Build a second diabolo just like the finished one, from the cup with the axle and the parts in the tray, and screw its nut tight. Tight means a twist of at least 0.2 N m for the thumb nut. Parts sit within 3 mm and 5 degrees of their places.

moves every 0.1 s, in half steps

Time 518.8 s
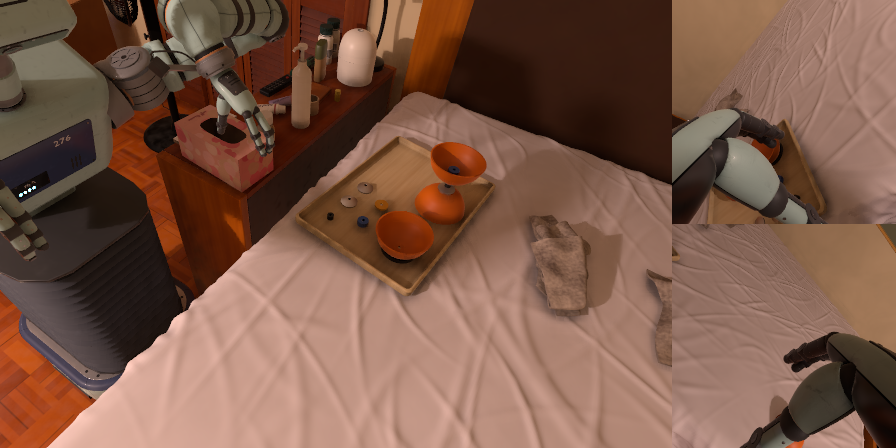C547 R420587324499600500584501446080t513490603i518589604m503589605e352568283 L468608398500600500415500553081t513510603i518411604m503410605e470586478

R497498500t500501500 L497496500
R499498489i500499500m500499500
R500498469500504500500t501500500
R500498448500506500500t500501501i500498501m500497500
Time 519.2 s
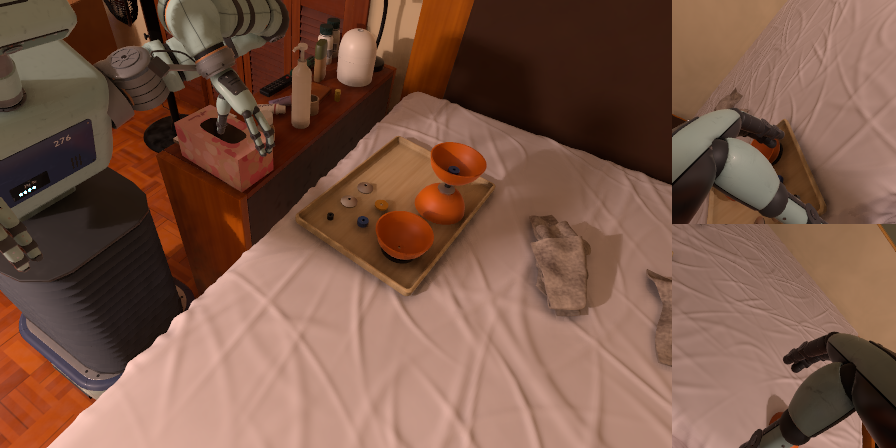C547 R420587321499600500584501445080t513491603i518588605m503589605e350569282 L468608398500600500415500553081t513510603i518411604m503410605e470586478

R497502429500508500500t500502501i500498501m500499500
R496506412498510499500t500505501i500497501
R498510404498510499500t500511502i500493501m500498500
R498516404500512500500t500502500i500498500m500497500 L499498502
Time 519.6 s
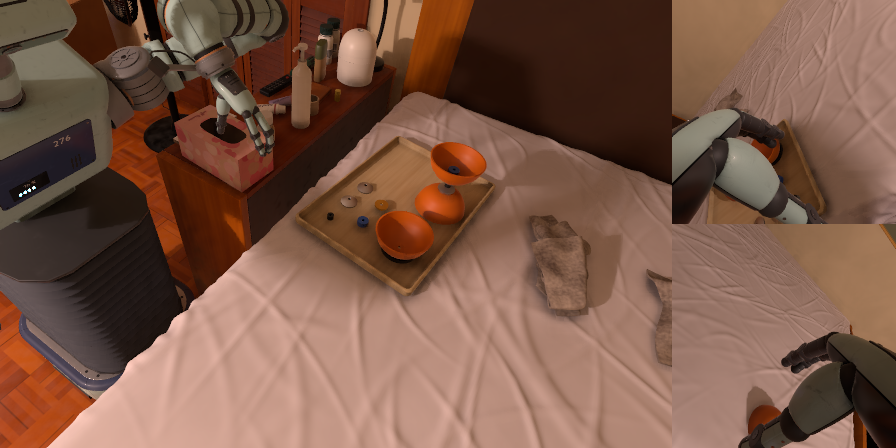C547 R420590299499600501579502439075t513497605i518582606m503587605e341574279 L467608398500600500415500553081t513510603i518411604m503410605e470586478

R500524408500512500500t500502500i500497500m500495500 L499498502
R500528413498512499500t500501499i500497499m500495500
R500530416497512500500t500503500i500496500m500495500
R500532419497512500500t500504500i500496500m500495500
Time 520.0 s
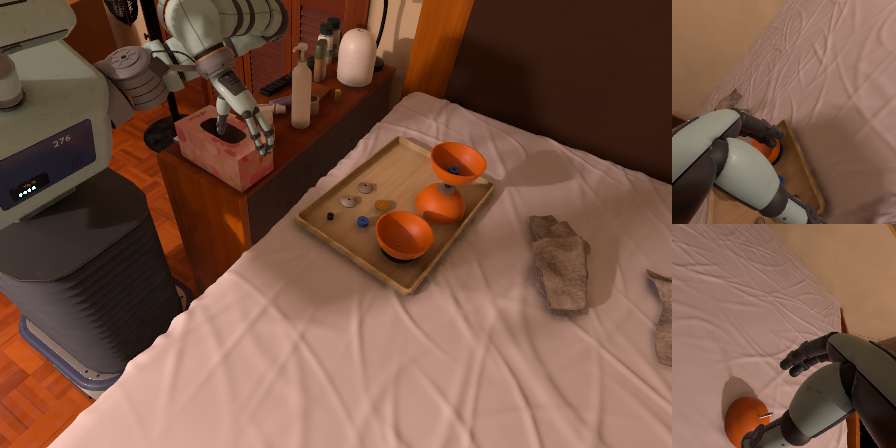C547 R420597279498600501573502432068t513499605i518579605m503581605e335579277 L468608398500600500415500553081t513510603i518411604m503410605e470586478

R501536425498512499500t500503500m500499500
R500538429498512499500t500514500i500491500m500496500
R502542433498512499500t500501500i500498500
R502546439498512499500t500504500i500496500m500495500
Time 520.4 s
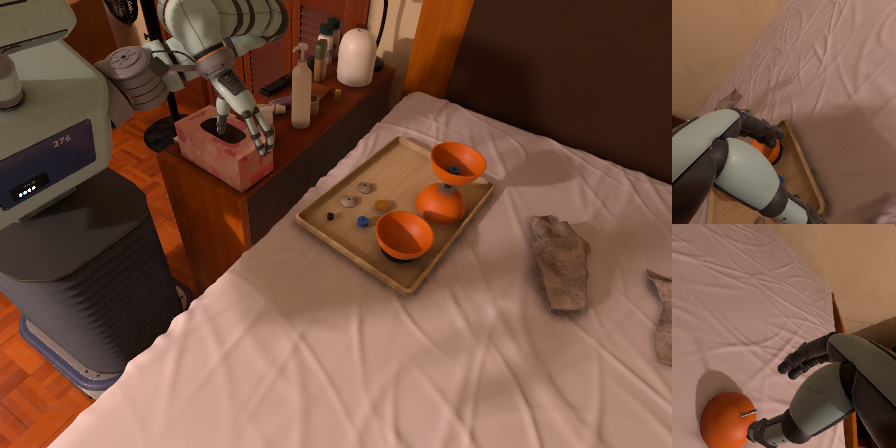C547 R421607263499600501567502426056t513506605i518573606m504577605e332583276 L468608398500600500415500553081t513510603i518411604m503410605e470586478

R501548443498512499500i500498500m500495500
R501548449498512499500t500503500i500496500m500495500
R500550453498512499500i500496500m500495500
R501550459498510499500t500503500i500496500m500495500
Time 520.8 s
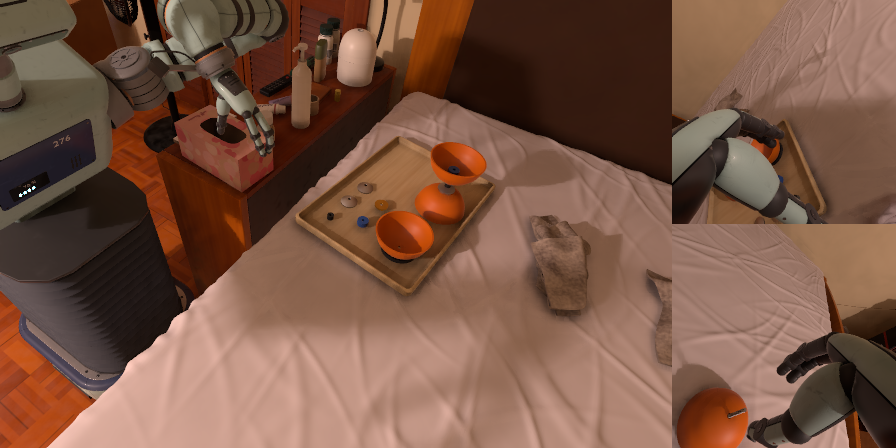C547 R421618251499600501560501420050t513508605i518570606m504571605e332586276 L468608398500600500415500553081t513510603i518411604m503410605e470586478

R501550462498510499500t500503500i500496500m500495500
R500554466500510500500t500503500m500495500
R498558475500506500500t500504500i500497500
R499552483498504499500i500497500m500499500
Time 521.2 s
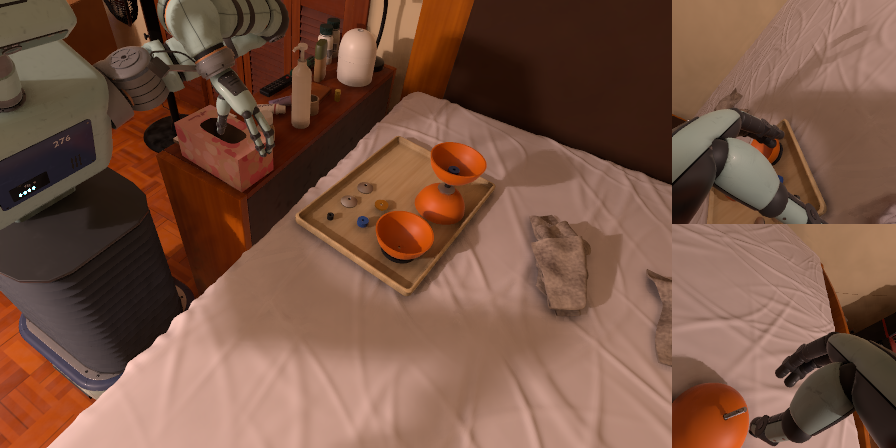C547 R421632244499600501555501417042t513511605i518566606m504566605e333590274 L468608398500600500415500553081t513510603i518411604m503410605e470586478

R499538489498504499500t500511498i500491498m500496499
R500522494t500501500i500500499m500499500
Ri500502500
hold
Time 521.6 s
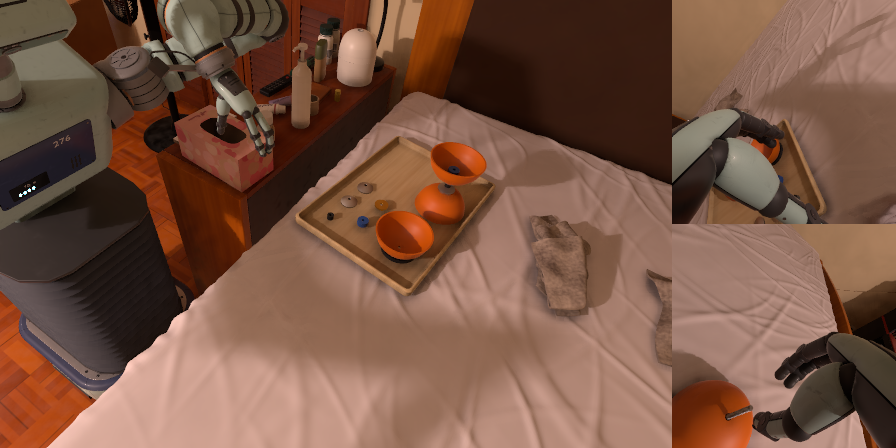C547 R422636243499600501554501416037t513514605i518564605m504565605e333591274 L468608398500600500415500553081t513510603i518411604m503410605e470586478

Rm500501500
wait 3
R497494503
hold
R497494503
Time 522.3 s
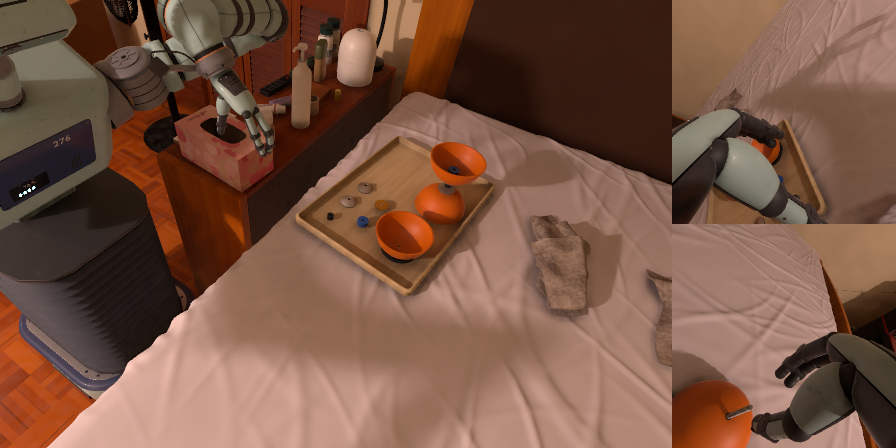C547 R421636243500600501554501416040t513513605i518565605m504566605e333591274 L467608398500600500415500553081t513510603i518411604m503410605e470586478

hold
hold
R499504502t500501500
R499512504t500504500i500497500m500497500
R499520504t500505499m500499500
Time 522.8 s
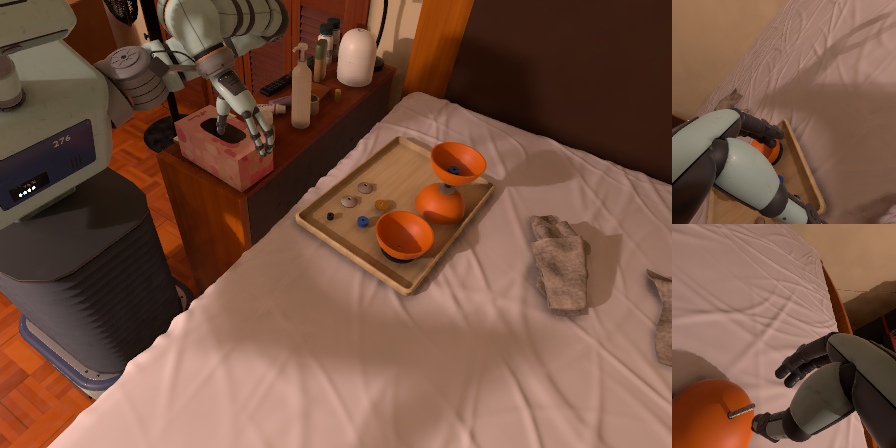C547 R421637243500600501554501416038t513514605i518565605m504565605e333591274 L468608398500600500415500553081t513510603i518411604m503410605e470586478

R500526503t501514497i500492499m500496499
R502532501t500504500i500496500m500496500
R502536501t499503500i500496500m500496500
R500534503t499499501i500497500m500496500
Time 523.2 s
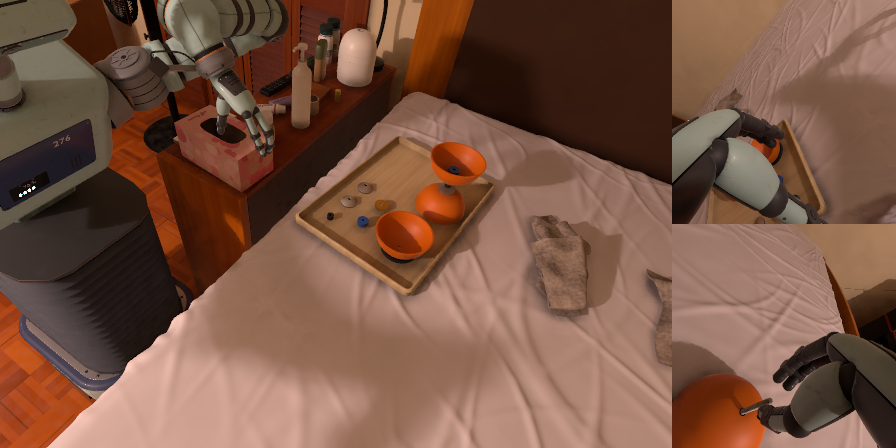C547 R422645243499600501554501416026t513522604i518559605m504561605e333593273 L468608398500600500415500553081t513510603i518411604m503410605e470586478

R500530503t499502500i500496500m500496500e513504498
R499522502m500496500
R499512502t501506499i500496500m500499500
R499506502t502516495i500490497m500496498
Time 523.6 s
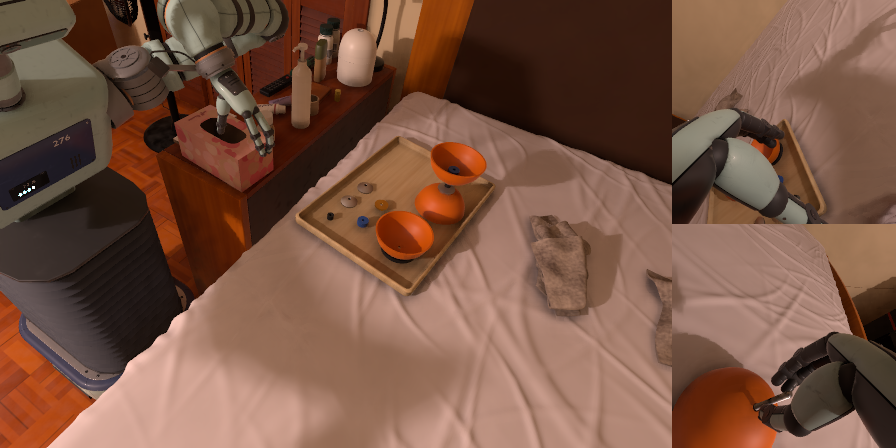C547 R422651243499600501554501416021t512523604i518556605m504557605e334594273 L468608398500600500415500553081t513510603i518411604m503410605e470586478

Rt500501500i500499500m500499500
Rt500506499i500495499m500496500
Rt499491503i500506502m500500502
Rt499496502i500501501
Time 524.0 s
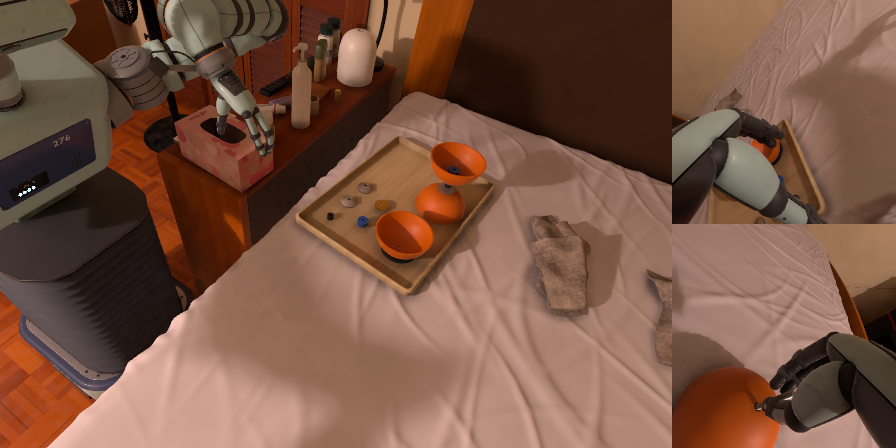C547 R422651243500600501554501416010t513530603i518551604m504554605e334594273 L468608398500600500415500553081t513510603i518411604m503410605e470586478

Rt499500501i500498501m500496500
Rt500504500m500495500
Rt500505500i500495500m500494500
Rt500504500i500494500m500495500
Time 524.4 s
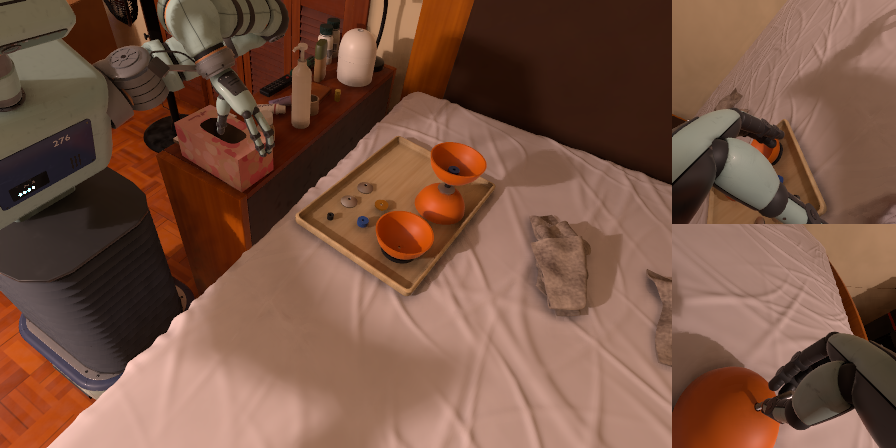C547 R422651243500600501554501416008t513529604i518549605m504551605e334594273 L468608398500600500415500553081t513510603i518411604m503410605e470586478

Rt500504500i500495500m500495500
Rt500504500i500494500m500494500
Rt500499500m500495500
Rt500503499i500497499m500499499
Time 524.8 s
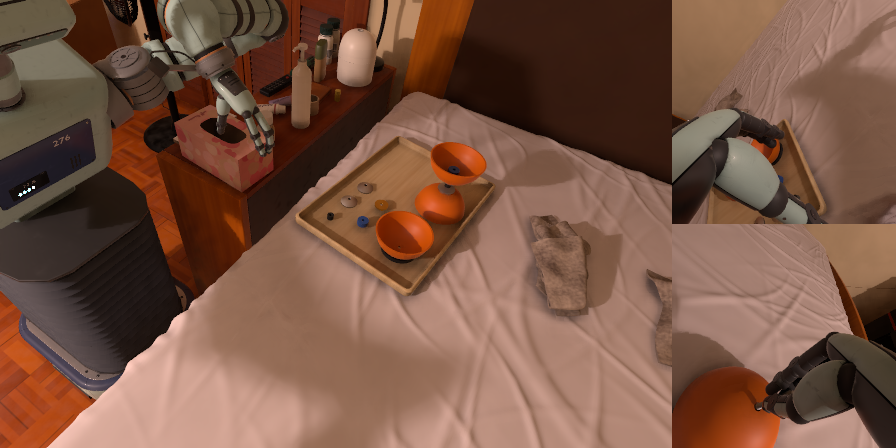C547 R422651243500600501554501416000t513532605i518543606m504545606e334594273 L467608398500600500415500553081t513510603i518411604m503410605e470586478

Rt501511496i499494497m500498498
Ri499495497
hold
Ri500496498m500496498
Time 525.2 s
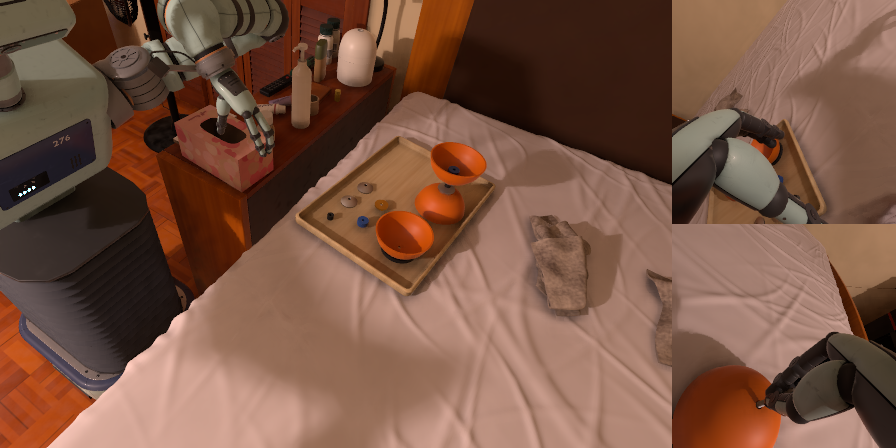C547 R422651243499600501554501416000t513535604i517540604m503546605e334594273 L468608398500600500415500553081t513510603i518411604m503410605e470586478

Rt501510496i500494498m500495497
R497492503t501512495i500493497m500494497
R497486503t501513495
R499482502i499493497m501494497
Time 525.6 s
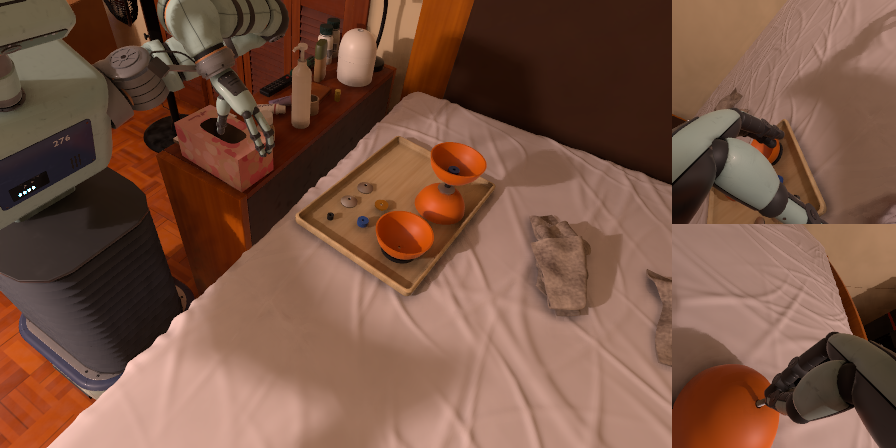C547 R422650243499600501554501416000t513536603i518539604m503545605e334594273 L468608398500600500415500553081t513510603i518411604m503410605e470586478

R499480502t501507498i499497499m501497499
R499482502
R499484502t501507497
Rt501510496i500494497m500496498
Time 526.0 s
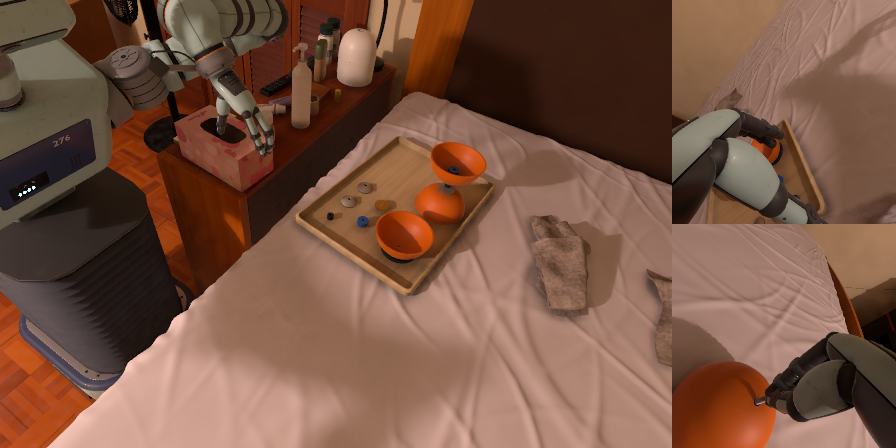C547 R422647243499600501554501416000t513536604i517540604m503545605e334593273 L468608398500600500415500553081t513510603i518411604m503410605e470586478

Rt501512494i500492496m500495497
Rt502514494i499491496m500494497
Rt502516492i498490495m501493496
R499496504t502518491i498489494m501493496
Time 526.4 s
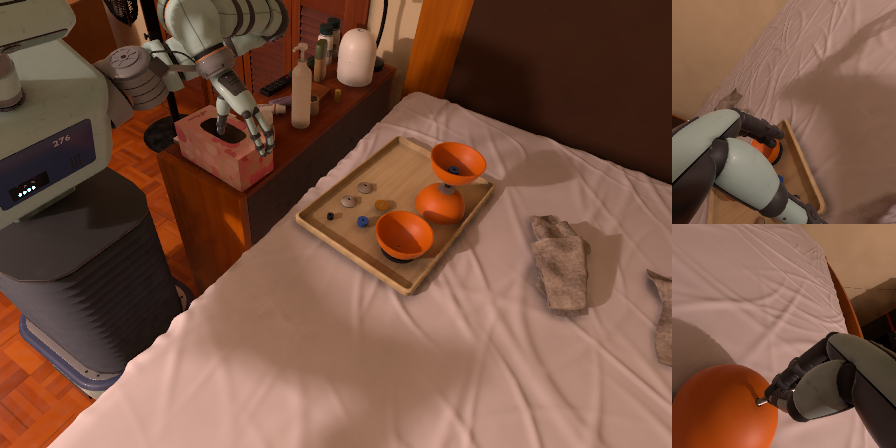C547 R422647243499600501554501416000t513539602i518539604m503544605e334593273 L468608398500600500415500553081t513510603i518411604m503410605e470586478

R502494513500498500500
R507494522
R515492531499496502500
R520492541499492502500
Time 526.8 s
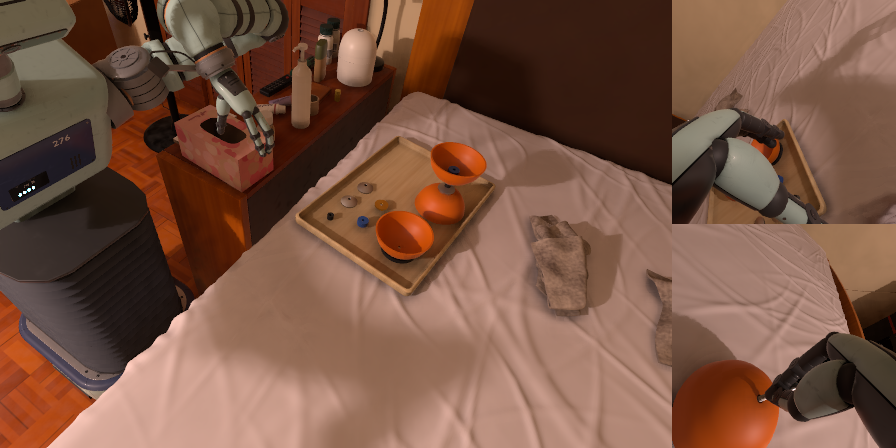C547 R423647246499600501555501416000t512540602i517538603m503543604e335593273 L467608398500600500415500553081t513510603i518411604m503410605e470586478

R525492550500492500500
R529492556501492498500
R530494557500490500500
R530494557500490500500
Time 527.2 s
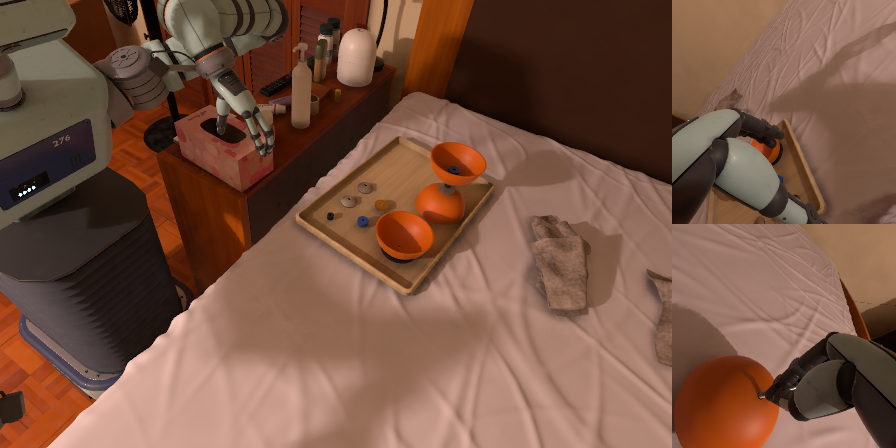C547 R429646257499600500560501420000t511541602i517538603m503542603e340593273 L468608398500600500415500553081t513510603i518411604m503410605e470586478

R530496557501492498500
R530498557500492500500
R529496559500492500500
R530494557500492500500
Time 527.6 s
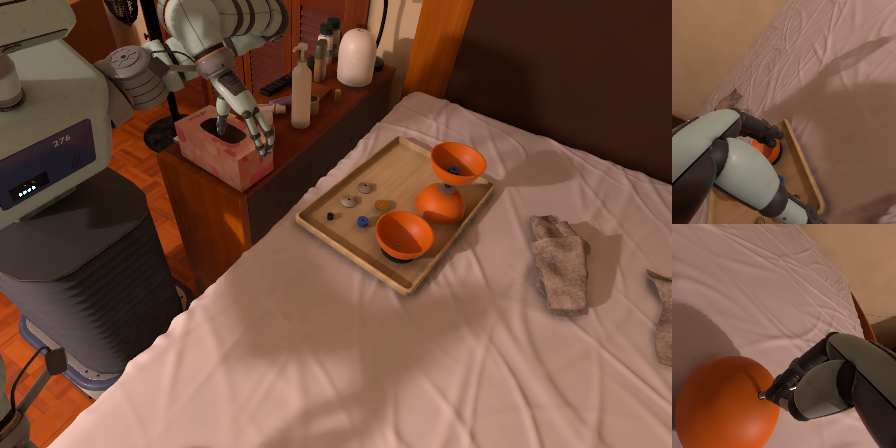C547 R437646272499600500566501425000t511541602i517538603m503542603e347594272 L468608398500600500415500553081t513510603i518411604m503410605e470586478

R530496557500490500500
R530498557501490498500
R529496556501492498500e549498507
R529494556500492500500
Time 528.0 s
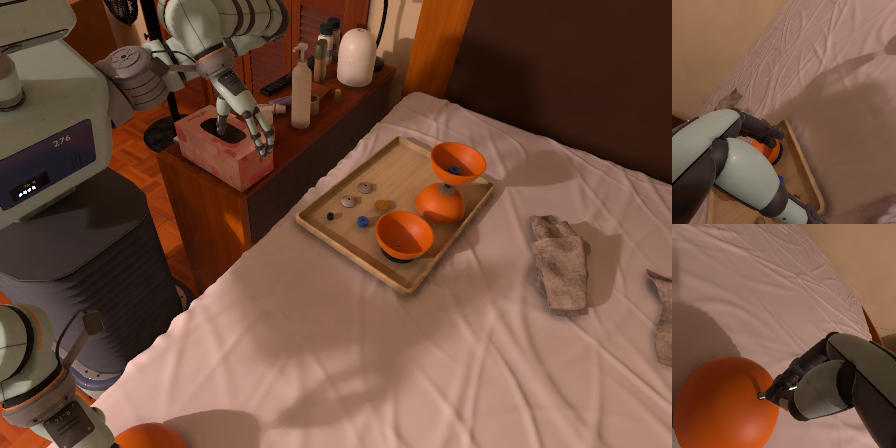C547 R445646284499600500571501429000t511541602i517538603m503542603e357594273 L468608398500600500415500553081t513510603i518411604m503410605e470586478

R529494556500492500500
R529496556500492500500
R529496556501492498500
R529496556501492498500
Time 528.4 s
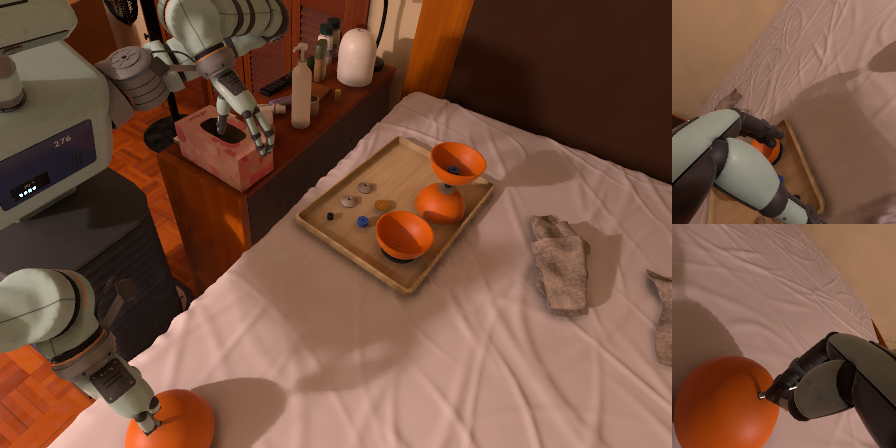C547 R451646297499600500575501434000t511541602i517538603m503542603e367594275 L468608398500600500415500553081t513510603i518411604m503410605e470586478

R530494554500492500500
R530494554500492500500
R529496556500492500500
R529498556501492498500
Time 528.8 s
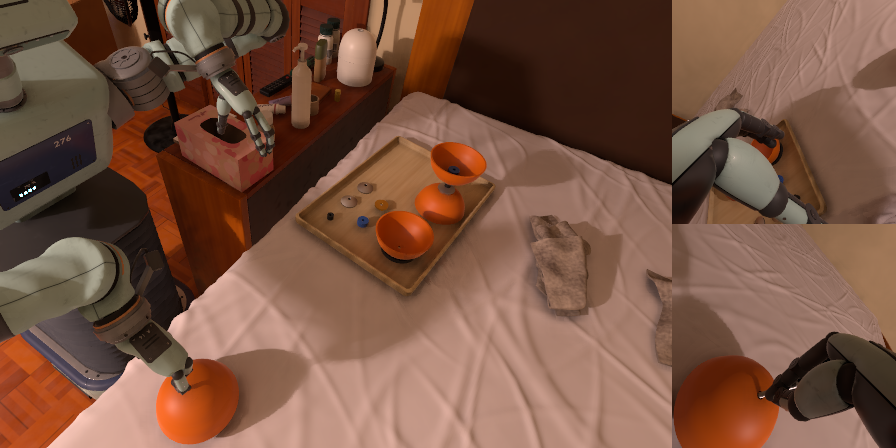C547 R459646309498600500579501439000t511541602i517538603m504542603e378594280 L468608398500600500415500553081t513510603i518411604m503410605e470586478

R529498556500492497500
R529496556498490499500
R529496556500490500500
R529494556501492498500
